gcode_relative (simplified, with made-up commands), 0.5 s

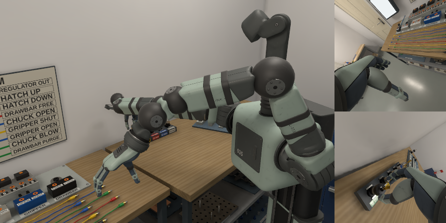R 376 -706 977, 0 2 -100, -82 -58 -1, 41, tips 12 12 105, 20 66 105, 5 66 105, -8 34 55. L 571 72 1155, 0 0 -100, -100 0 0, 81, tips 13 10 103, 18 -89 104, 3 -89 105, -11 -90 102. Base. Camera 644 697 1579, -30 -89 -35, -94 33 -3

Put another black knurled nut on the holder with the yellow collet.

T1 G91 G1 X-0.3 Y0.1 Z37.1 A0.0 B0.0 C0.0 S42.0
